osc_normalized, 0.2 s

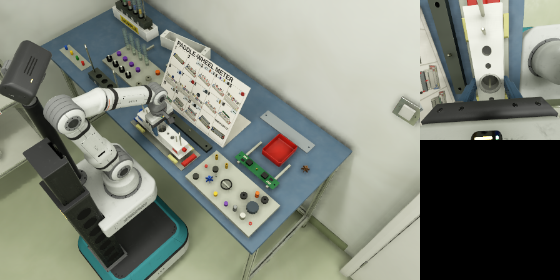R 304 -1 52, 1 0 -100, -100 0 -1, 58. Base. Camera -207 -819 1356, 39 40 -83, 72 -69 0

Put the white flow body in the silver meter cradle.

[-0.007, 0.000, -0.010, 0.000, 0.000, 0.000, 0.16, 0.000, 0.000, 0.000]
